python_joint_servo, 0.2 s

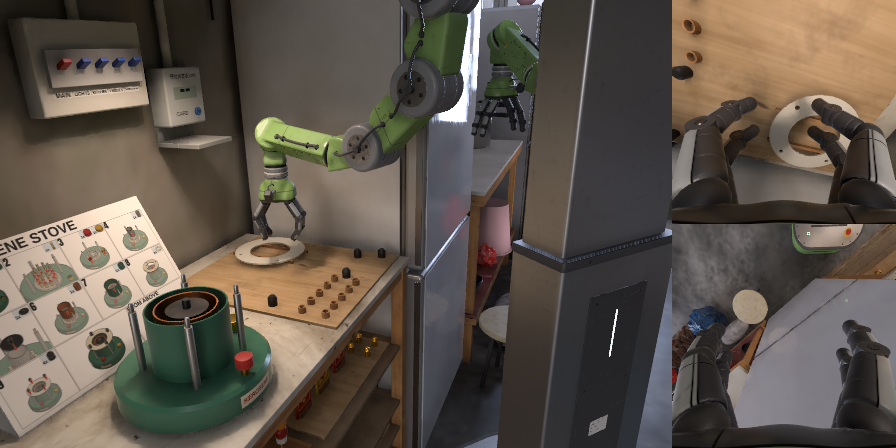R joints 14 -21 88 50 108 162 3, 466 -295 318, 0 0 -100, 0 100 0, 126, tips 18 -74 147, 18 74 147, -18 74 147, -18 -74 147. L joints 24 8 27 61 140 119 -9, 496 384 110, -1 0 -100, 57 82 -1, 60, tips 18 38 146, 18 -38 146, -18 -38 146, -18 38 146. Torso joints 843. Base. Camera -659 726 542, 87 -37 -33, -41 -91 -4
right.servo_j([0.250, -0.364, 1.540, 0.875, 1.879, 2.824, 0.059])
right.gripper.move(0.126)
right.move_thumb(0.018, -0.074, 0.147)
right.move_index(0.018, 0.074, 0.147)
right.move_middle(-0.018, 0.074, 0.147)
right.move_ring(-0.018, -0.074, 0.147)
left.servo_j([0.421, 0.136, 0.478, 1.062, 2.436, 2.074, -0.158])
left.gripper.move(0.060)
left.move_thumb(0.018, 0.038, 0.146)
left.move_index(0.018, -0.038, 0.146)
left.move_middle(-0.018, -0.038, 0.146)
left.move_ring(-0.018, 0.038, 0.146)
torso.move(0.843)
base.move(0.000, 0.000, 0.000)

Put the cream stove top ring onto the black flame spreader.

right.servo_j([0.250, -0.363, 1.541, 0.874, 1.880, 2.825, 0.059])
left.servo_j([0.331, 0.252, 0.392, 0.959, 2.500, 1.957, -0.162])
left.gripper.move(0.061)
left.move_thumb(0.019, 0.038, 0.146)
left.move_index(0.018, -0.038, 0.147)
